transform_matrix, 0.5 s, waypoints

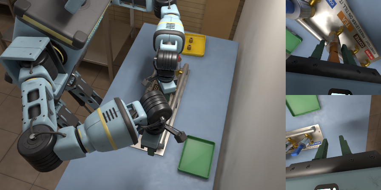R 490 -374 220, 0 0 -100, -6 -100 0, 33. L 467 -91 123, 0 0 -100, -52 86 0, 48. Base. Camera 573 -822 1033, -16 61 -77, 97 26 0
right matrix: 0.998 -0.060 0.000 0.490 -0.060 -0.998 0.004 -0.374 -0.001 -0.004 -1.000 0.220; gripper: 0.033
left matrix: -0.855 -0.518 -0.002 0.467 -0.518 0.855 -0.001 -0.091 0.002 0.000 -1.000 0.123; gripper: 0.048
base: 0.000 0.000 0.000

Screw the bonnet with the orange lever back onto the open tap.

right matrix: 0.998 -0.060 0.000 0.490 -0.060 -0.998 0.004 -0.374 0.000 -0.004 -1.000 0.221
left matrix: 0.083 -0.997 -0.001 0.467 -0.997 -0.083 -0.003 -0.091 0.003 0.002 -1.000 0.124
